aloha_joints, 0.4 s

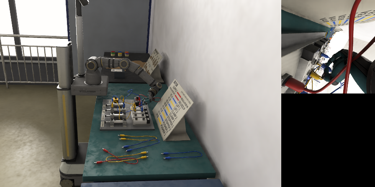R joints 11 77 -13 49 124 -91 -125, 435 -306 94, -89 -27 -37, 25 -96 10, 1, tips 13 28 91, 16 46 93, 6 38 52. Torso joints 593. Base. Camera 267 -1865 832, 9 92 -39, 100 -8 6
[0.184, 1.351, -0.233, 0.863, 2.167, -1.594, -2.175, 0.02, 0.013, 0.028, 0.091, 0.016, 0.046, 0.093, 0.006, 0.038, 0.052, 0.593, 0.000, 0.000, 0.000]

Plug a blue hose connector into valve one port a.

[0.188, 1.379, -0.233, 0.823, 2.163, -1.616, -2.217, 0.00, 0.015, 0.038, 0.086, 0.018, 0.036, 0.086, 0.006, 0.038, 0.052, 0.593, 0.000, 0.000, 0.000]
